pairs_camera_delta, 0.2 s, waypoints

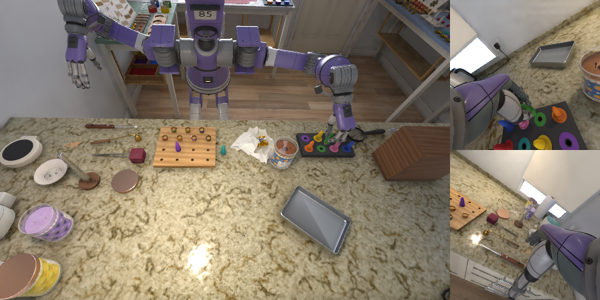R -509 -285 775, -3 58 81, -7 81 -58, 96, tips 15 -12 123, 21 106 124, 4 106 125, -13 107 122. L 407 -50 778, -4 57 82, -31 -79 54, 7, tips 16 -36 125, 24 -58 125, 6 -58 125, -10 -43 56. Base. Camera 694, 4 -58 -82

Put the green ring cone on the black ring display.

R: position x=+0 y=+0 z=+0 thumb thumb_x=+0 thumb_y=+0 thumb_z=+0 | L: position x=+0 y=+2 z=+2 rotation rx=-0.1 ry=+0.1 rz=-0.2 grip=-7 thumb thumb_x=-1 thumb_y=-11 thumb_z=-3 index index_x=-1 index_y=+4 index_z=-1 middle middle_x=-1 middle_y=+7 middle_z=-3 ring ring_x=+0 ring_y=+0 ring_z=+0 | base forward=+0 left=+0 turn_left=+0.0
